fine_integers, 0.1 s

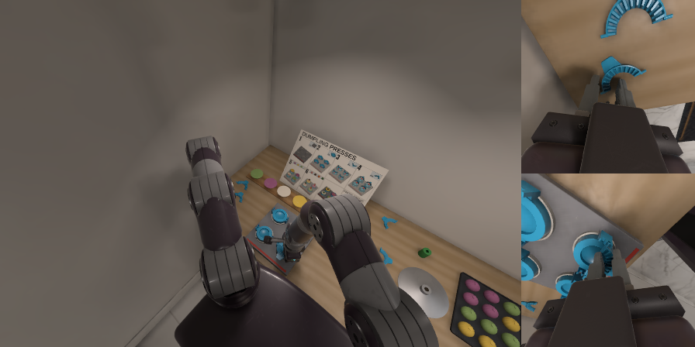R 284 156 61, 0 6 -100, -72 -69 -5, 17. L 299 580 23, 0 -1 -100, -41 -91 1, 30. Base. Camera 2 55 880, 50 42 -76, 65 -76 0
28390,15550,6068,-28346,12077,348,1681,29868,58029,2303,30623,-6641,-18,2961,0,0,0

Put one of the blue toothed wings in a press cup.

28501,15441,5804,-28293,12014,473,805,29888,58069,1704,30662,-6644,-2,2961,-1,-5,0
